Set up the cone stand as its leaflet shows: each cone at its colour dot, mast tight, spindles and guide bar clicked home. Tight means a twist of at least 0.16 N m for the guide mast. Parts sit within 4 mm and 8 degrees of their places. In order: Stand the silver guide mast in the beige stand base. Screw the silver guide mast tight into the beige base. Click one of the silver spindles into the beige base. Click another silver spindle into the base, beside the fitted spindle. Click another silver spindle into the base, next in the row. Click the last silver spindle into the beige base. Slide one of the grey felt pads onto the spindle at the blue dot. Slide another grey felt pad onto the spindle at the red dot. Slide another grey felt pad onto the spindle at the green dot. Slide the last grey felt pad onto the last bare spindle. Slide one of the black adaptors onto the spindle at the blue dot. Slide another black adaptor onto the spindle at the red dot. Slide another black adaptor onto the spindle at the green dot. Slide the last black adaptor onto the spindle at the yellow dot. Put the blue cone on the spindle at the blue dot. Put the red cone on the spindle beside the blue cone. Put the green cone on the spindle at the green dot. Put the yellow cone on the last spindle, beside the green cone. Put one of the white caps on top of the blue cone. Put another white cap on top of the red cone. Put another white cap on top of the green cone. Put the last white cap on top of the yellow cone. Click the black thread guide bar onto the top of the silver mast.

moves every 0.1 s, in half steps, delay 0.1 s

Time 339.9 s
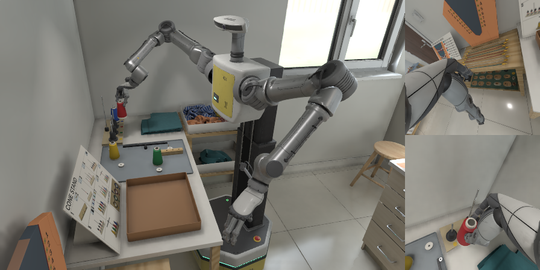C529 R375672659480594473420501560024t514522634i517576636m507548567r489547560e447576716 L535682425500600500566500575104t509510633i525388635m506387635r489387631e604568467

R436490580
R440492585
R444492583
R448492576
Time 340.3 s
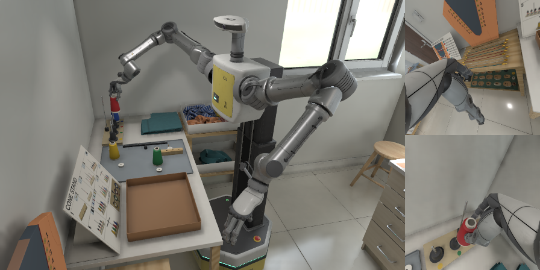C529 R360670677480594473420501560024t514522634i517576636m507548567r489547560e451578719 L534682425500600500566500575104t509510633i525388635m506387635r489387631e604568467

R459500559
R475512536
R488514516
hold
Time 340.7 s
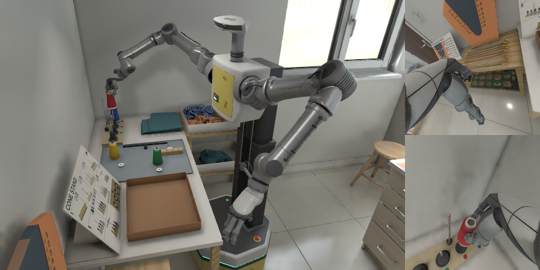C529 R351671690480594473420501560024t514522634i517576636m507548567r489547560e450580719 L534682425500600500566500575104t509510633i525388635m506387635r489387631e604568467

hold
R503498499
hold
hold
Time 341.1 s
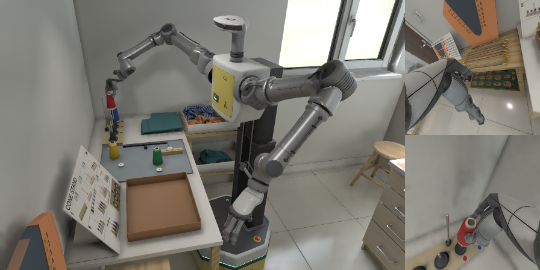C529 R351672691479594473420500560024t514522634i517576636m507548567r489547560e449580719 L535682425500600500566500575104t509510633i525388635m506387635r489387631e604568467

hold
hold
hold
R504496498
hold
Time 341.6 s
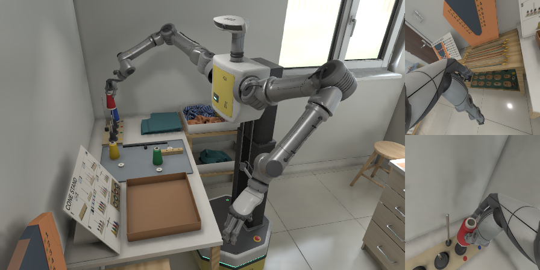C529 R351672690479594473420500561024t514522634i517576636m507548567r489547560e449580719 L534682425500600500566500575104t509510633i525388635m506387635r489387631e604568467

hold
R503498499
hold
R503500499
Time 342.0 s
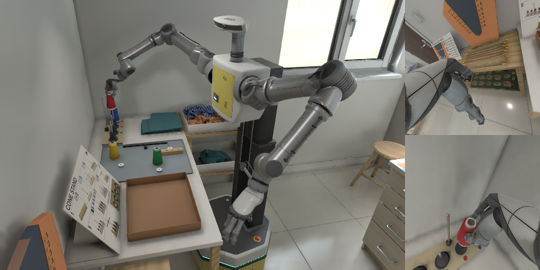C529 R351672690479594472420500561024t514522634i517576636m507548567r489547560e449580719 L534682425500600500566500575104t509510633i525388635m506387635r489387631e604568467

R506512501
R508528503
R505544503
R502556501
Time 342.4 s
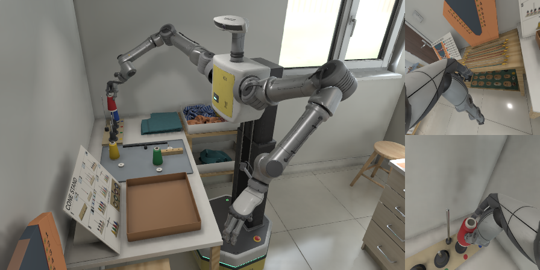C529 R351677690479594472420500561024t514522634i517576636m507548567r489547560e448581718 L535682425500600500566500575104t509510633i525388635m506387635r489387631e604568467

R502568501
R502578501
R502580501
R503576499
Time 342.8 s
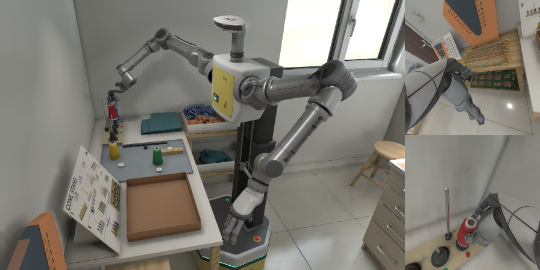C529 R351694690480594472420501560024t514522634i517576636m507548567r489547560e442586714 L534682425500600500566500575104t509510633i525388635m506387635r489387631e604568467

R504562500
R502544501
R503520502
R503504499
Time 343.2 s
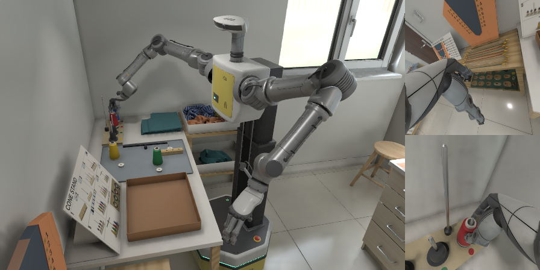C529 R351706690480594472420500560024t514522634i517576636m507548567r489547560e436594710 L534682425500600500566500575104t509510633i525388635m506387635r489387631e604568467

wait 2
R502498501t501506499i500495499
R502496501t500502500i500498500
Rt500499500i500501500
R502490501
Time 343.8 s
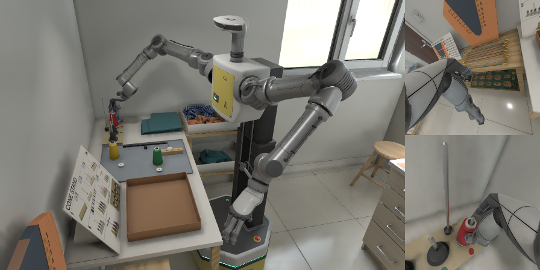C529 R351706690479594473420500561024t514522634i516577636m507548567r489547560e436595710 L534682425500600500566500575104t509510633i525388635m506387635r489387631e604568467

R503466499t500499500i500501500
R504440498t500499500i500501500e517464511
R515422488t499497500i500505500m500499503r500499502e527452517
R530420474500502500500t499494500i500508500m500499506r500497506
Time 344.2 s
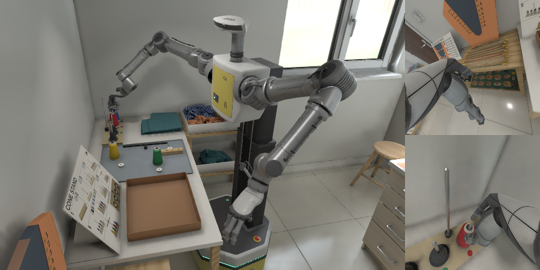C529 R352697690479594473421500561026t514521634i516578636m507548567r489547560e438590712 L534682425500600500566500575104t509510633i525388635m506387635r489387631e604568467

R552452450501504498500t499493500i500509500m500499506r500497507
R569486430501504498500t499495500m500500507r500498507
R574502423500506500500t500498500m500500506r500499505
R575506422498506499500m500500506
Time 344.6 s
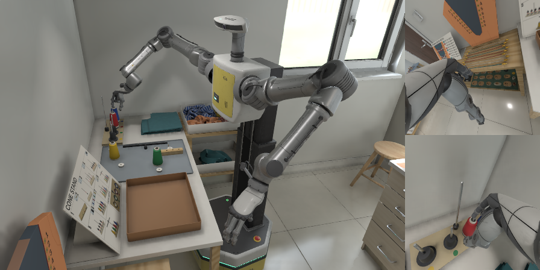C529 R364688678478594474422499563037t513514634i516587636m507547575r489544568e444584716 L535682425500600500566500575104t509510633i525388635m506387635r489387631e605568467

R577506421498506499500r500500502e481498481
R577506421500506500500e470500469
R577506421501506498500
R577506421501506498500
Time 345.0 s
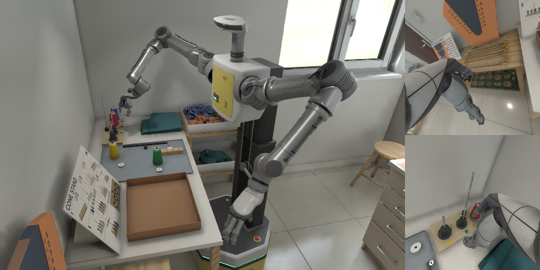C529 R380690661476594475426499567037t513514634i516587636m507547580r489543571e441584713 L535682425500600500566500575104t509510633i525388635m506387635r489387631e604568467

R579508422
R577508421498504499500
R577506421498506499500e443518425
R577506421501506498500
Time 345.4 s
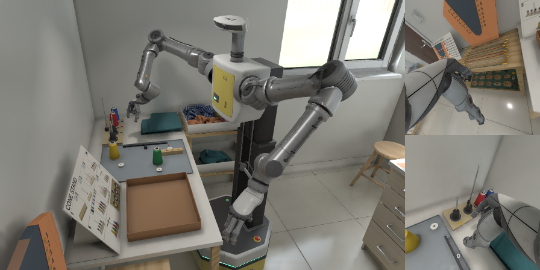C529 R397691643476594475429500570037t513514634i516587636m507547580r489543571e432587704 L535682425500600500566500575104t509510633i525388635m506387635r489387631e604568467

R577506421501506498500
R577506421500506500500
R578506424500506500500
R578508424498506499500e458548382
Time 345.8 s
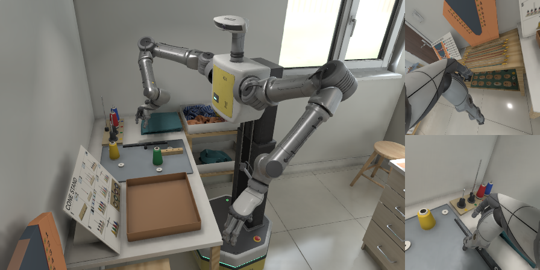C529 R414692626474594477432499573037t513514634i516587636m507547580r489543571e420593684 L535682425500600500566500575104t509510633i525388635m506387635r489387631e604568467

R577508421498506499500
R577508421499506497500e477544363
R578506424499506497500e490520343
R576504423500506500500e505500326
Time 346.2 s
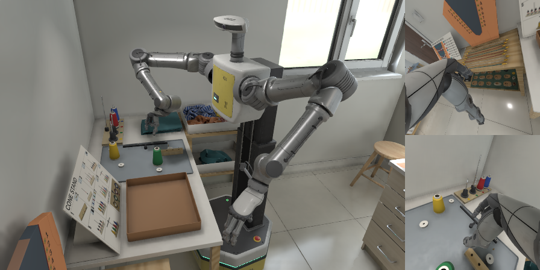C529 R428693611474594478435500576037t513514634i516587636m507547580r489543571e413604656 L535682425500600500566500575104t509510633i525388635m506387635r489387631e604568467

R573506428500506500500e520490331
R564508436e534482351
R540516454499502497500e532486395
R519524474499502497500e517498447
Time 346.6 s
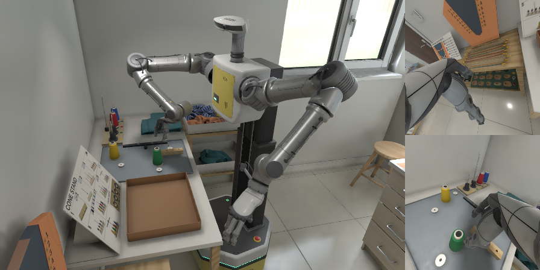C529 R445695593472594479438499579037t513514634i516587636m507547580r489543571e416602620 L535682424500600500566500575104t509510633i525388635m506387635r489387631e605568468

R504518490
hold
hold
R502498501500500500500
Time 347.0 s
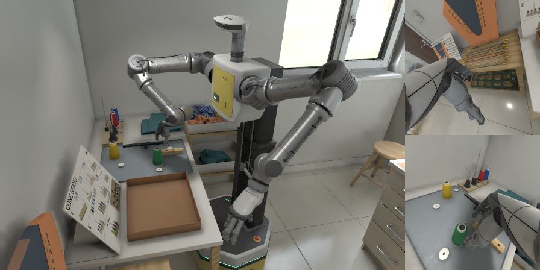C529 R446698591473594479439500579037t513514634i516587636m507547580r489543571e419603613 L534682425500600500566500575104t509510633i525388635m506387635r489387631e605568467

hold
hold
hold
hold
hold
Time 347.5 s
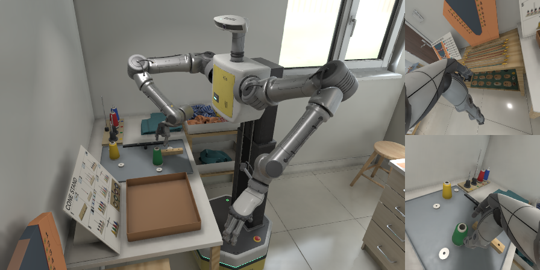C529 R446698591473594479439500579037t513514634i516587636m507547580r489543571e419603613 L535682425500600500566500575104t509510633i525388635m506387635r489387631e605568467

hold
R501500506
hold
hold
hold
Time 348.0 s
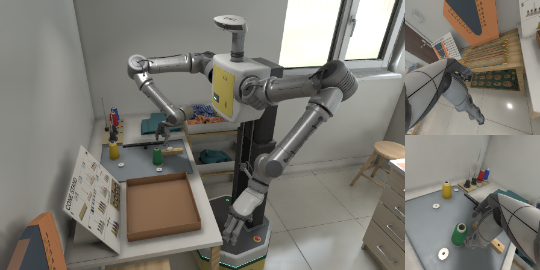C529 R446698591473594479439500579037t513514634i516587636m507547580r489543571e419603613 L535682425500600500566500575104t509510633i525388635m506387635r489387631e604568467

R491518499
R483538497
R483546497
R484546495
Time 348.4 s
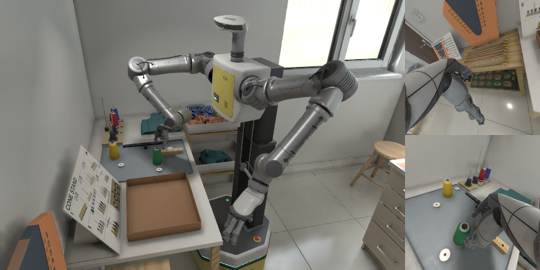C529 R443704591473594479439500579037t513514634i516587636m507547580r489543571e419606614 L535682425500600500566500575104t509510633i525388635m506387635r489387631e604568467

R490538494
R493530496
R496516500
hold
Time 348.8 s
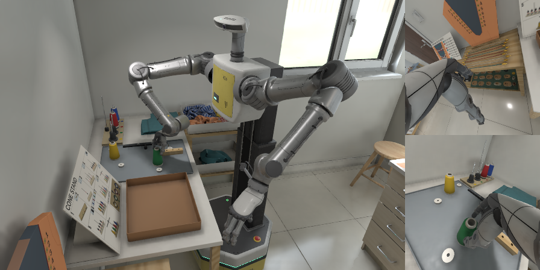C529 R441712589473594479439500579037t513514634i516587636m507547580r489543571e419612613 L535682425500600500566500575104t509510633i525388635m506387635r489387631e605568467

hold
Ri500498500
Rt501503500i500495500
Rt501507500i500492500
Rt502510500i500495500
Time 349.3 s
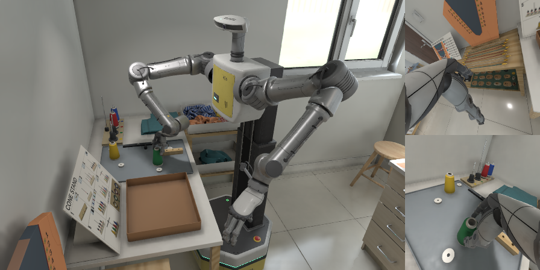C529 R441712589473594479439500579034t513515634i516584636m507547580r489543571e419612613 L535682425500600500566500575104t509510633i525388635m506387635r489387631e605568467

Rt502509500i500494500
Rt500498500i500497500
Rt499501499i500493499m500500499r500500499
Rt500506499i501489498m500500496r500500497
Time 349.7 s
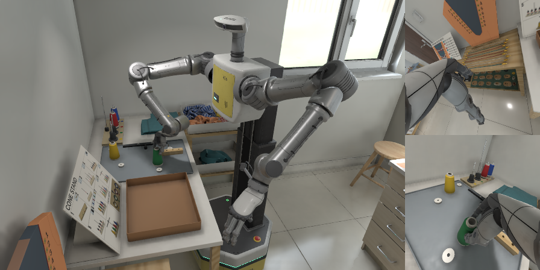C529 R441712589473594479439500579025t514522634i517579636m507547580r489543571e419612613 L535682425500600500566500575104t509510633i525388635m506387635r489387631e605568467

Rt501513498i501485497
Rt500512498m500500497r500500497
Rt501513497i501487497m500500497r500500497
Rt501513497m500500497r500500497
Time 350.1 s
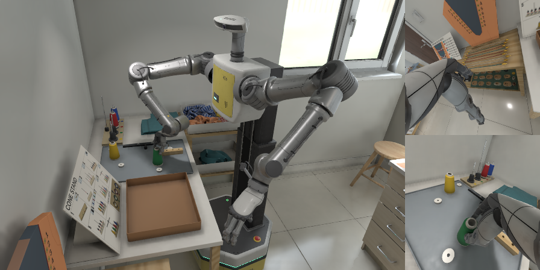C529 R441712589473594479439500579023t514522634i516575635m507547576r489543568e419612613 L535682425500600500566500575104t509510633i525388635m506387635r489387631e604568467

Rt501513498m500500497r500500497
R502494501t501512498m500500497r500501497
R501474503t500511499i501489498m500500497r500501497
R496454507t500510499m500500497r500501497
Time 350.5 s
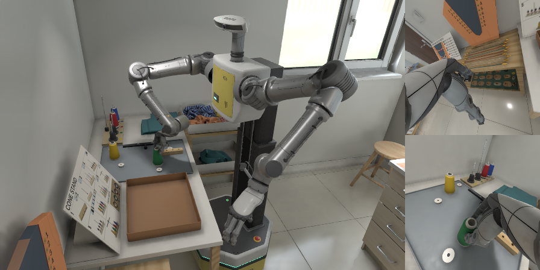C529 R441711589473594479439500579023t514522634i516575635m507547572r489544564e419612613 L535682425500600500566500575104t509510633i525388635m506387635r489387631e605568467

R473450528t500510498i501490498m500500497r500501498
R448456553t500510498m500501498r500501498
R434460568t500510498i502491498m500501498r500502499
R430460572t500509498m500501499
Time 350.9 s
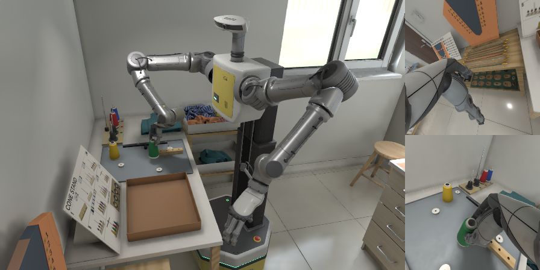C529 R433701596473594479439500579024t514521634i516575635m507548569r489545561e416601622 L535682425500600500566500575104t509510633i525388635m506387635r489387631e605568467

R430460572t500509498
R431460570t500509498i501492498e504434596
R431460570t500510499
R431460570t500510499
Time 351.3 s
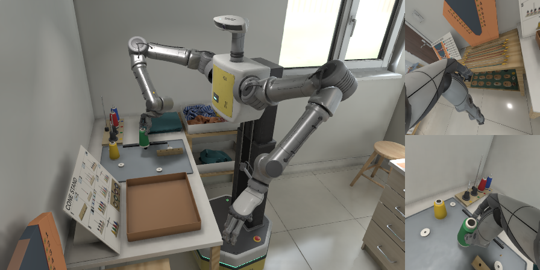C529 R417693612473594479439500579024t514521634i517575635m507548568r489547560e414586645 L535682425500600500566500575104t509510633i525388635m506387635r489387631e605568467

R428460570t500510499
R430460572t500509499
R431460570t500509499e536476609
R429460569t500509498e540484603
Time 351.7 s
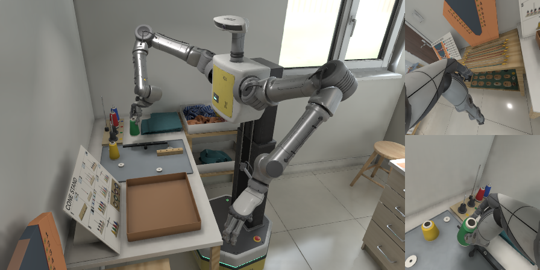C529 R401684627474594479439501579024t514522634i517575635m507548568r489547560e420575669 L535682425500600500566500575104t509510633i525388635m506387635r489387631e605568467

R431462570t500509498e544492600
R431462570t500509498e545502594
R430460572t500509499
R430460572t500509499
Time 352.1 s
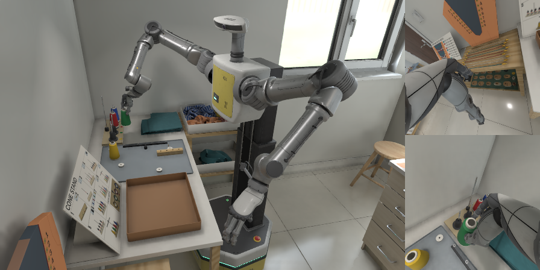C529 R385676641474594479439501579024t514522634i517575635m507548568r489547560e429573692 L535682425500600500566500575104t509510633i525388635m506387635r489387631e604568467

R429460569t500509499
R430460567t500509499
R431460570t500509499
R432466568t500509498
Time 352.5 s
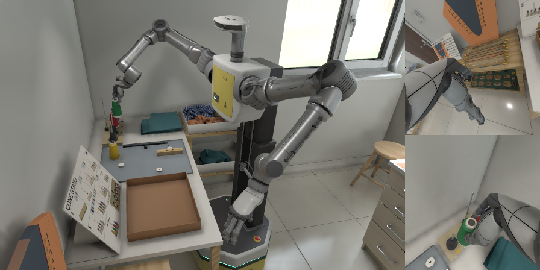C529 R369668657474594479439501579024t514522634i517575635m507548568r489547560e438572704 L535682425500600500566500575104t509510633i525388635m506387635r489387631e604568467

R439490561t500509498e507516516
R449516551t500509498
R471534531t500509499
R491536511t500509499
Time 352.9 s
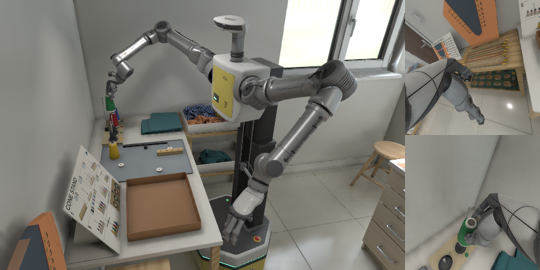C529 R356668669474594479439501579024t514522634i517575635m507548568r489547560e441575709 L535682425500600500566500575104t509510633i525388635m506387635r489387631e604568467

R502522501t500509499
R506506499t500509499
Rt500509498
Rt500509498
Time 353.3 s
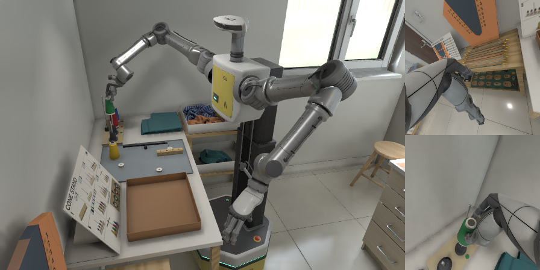C529 R355672669473594479439500579024t514522634i517575635m507548568r489547560e439577708 L534682425500600500566500575104t509510633i525388635m506387635r489387631e604568467

Rt500509498
Rt500509499
Rt500509499
R502498501t500509499
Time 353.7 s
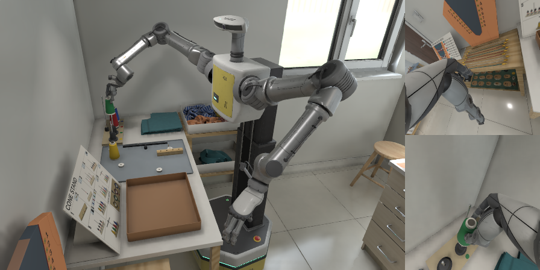C529 R355672669473594479439500579024t514522634i517575635m507548568r489547560e439577708 L534682425500600500566500575104t509510633i525388635m506387635r489387631e604568467

Rt500509499
Rt500509499
Rt500509498
Rt499509498
Rt499509498
Rt499509499
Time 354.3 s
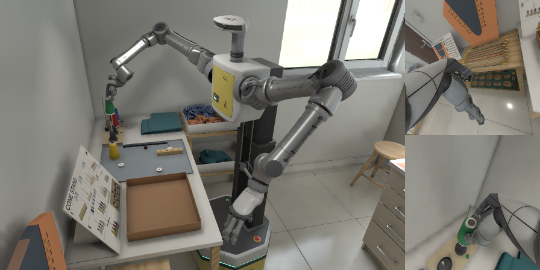C529 R355672669473594479439500579024t514522634i517575635m507548568r489547560e439577708 L535682425500600500566500575104t509510633i525388635m506387635r489387631e604568467

Rt499509499
Rt499509499
R504506500t499509498
R507520500t499509498
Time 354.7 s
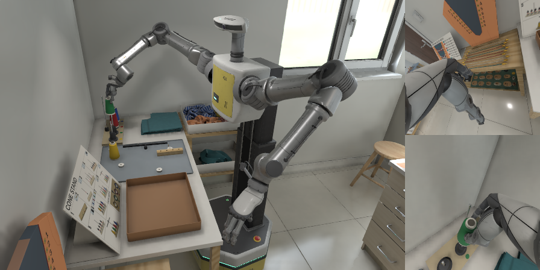C529 R355672669473594479439500579024t514522634i517575635m507548568r489547560e439577708 L535682425500600500566500575104t509510633i525388635m506387635r489387631e604568467

R507536500t499509498
R506550501t499509499
R502562504t499509499
R501574503t499509499
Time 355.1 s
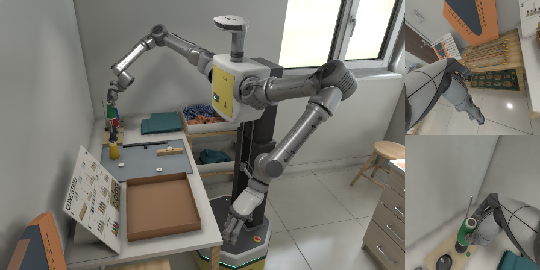C529 R356680669473594479439500579024t514522634i517575635m507548568r489547560e436580706 L535682425500600500566500575104t509510633i525388635m506387635r489387631e604568467

R502582501t499509498e464534463
R503582499t499509498
R502570501t499509498
R502554504t499509499
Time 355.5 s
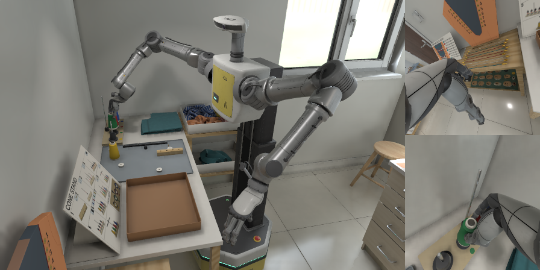C529 R356700669473594479439500579024t514522634i517575635m507548568r489547560e429588699 L534682425500600500566500575104t509510633i525388635m506387635r489387631e604568467

R503532502t499509499
R503510502t499509499
R504500500t499509498
Rt499509498
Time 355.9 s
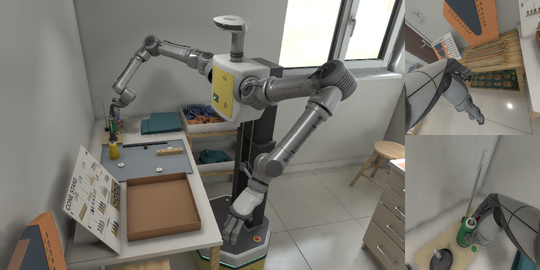C529 R356706669473594479439500579024t514522634i517575635m507548568r489547560e427593696 L535682425500600500566500575104t509510633i525388635m506387635r489387631e605568467

R502498501t499509498
Rt499509499
Rt499505499i500496499
R502496501t500500501i500499500
Rt500499500i500501500
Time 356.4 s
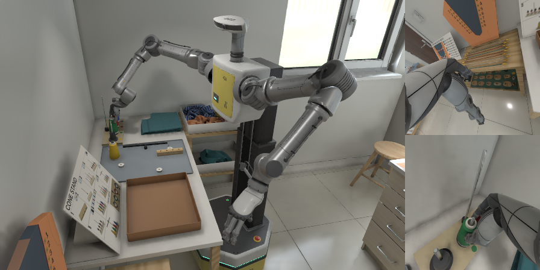C529 R356706669473594479439500579024t514521634i516575635m507548568r489547560e426593696 L535682425500600500566500575104t509510633i525388635m506387635r489387631e604568467

R502494501
R504480505t500499499i500501500
R511454509i500501500
R513428506t499495500i500506500m500500501r500499501
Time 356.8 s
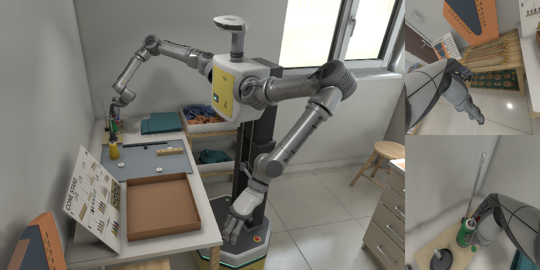C529 R356704669473594479439500579026t514520634i516577635m507548568r489547560e427592697 L534682425500600500566500575104t509510633i525388635m506387635r489387631e604568467

R510408499t499493500i500510500m500499506r500498505
R513418475i500509500m500498508r500499506e518458509
R524452439t500498500m500498508r500499506
R531482413m500500506r500499505
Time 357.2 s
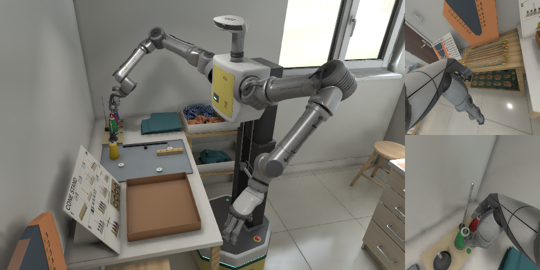C529 R359687668473594479439500579036t513514634i516585635m507547573r489545565e434582703 L535682425500600500566500575104t509510633i525388635m506387635r489387631e605568467

R533504402i500501500m500501504r500498505
R536516400
R537518403e457510426
R537516403m500500501e458510420
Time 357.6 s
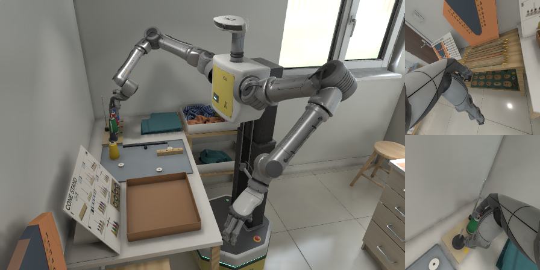C529 R366687647473594479439500579037t513514634i516587635m507547579r489543571e427582693 L534682425500600500566500575104t509510633i525388635m506387635r489387631e604568467

R537514403e462516417
R537516403
R536518405
R534518408
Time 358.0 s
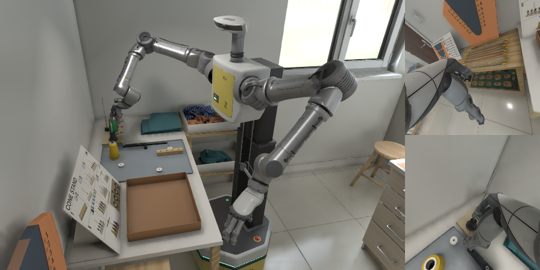C529 R373690628473594479439500579037t513514634i516588635m507547580r489543571e419585676 L535682425500600500566500575104t509510633i525388635m506387635r489387631e605568468

R532514414500500500500
R524518430
R511528455
R501524479
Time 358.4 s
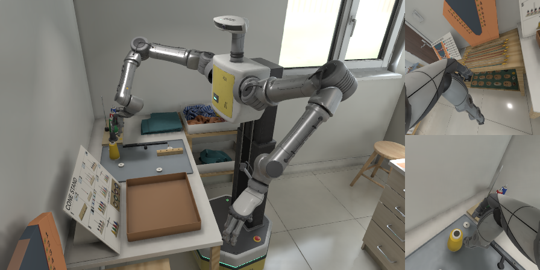C529 R381695606473594480439499579037t513514634i516588635m507547580r489543571e414590659 L535682425500600500566500575104t509510633i525388635m506387635r489387631e605568468

R500510496
hold
hold
hold
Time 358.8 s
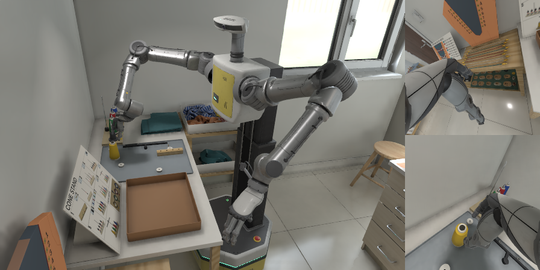C529 R381698603473594479439500579037t513514634i516588635m507547580r489543571e413593655 L535682425500600500566500575104t509510633i525388635m506387635r489387631e605568468

hold
hold
hold
hold
hold
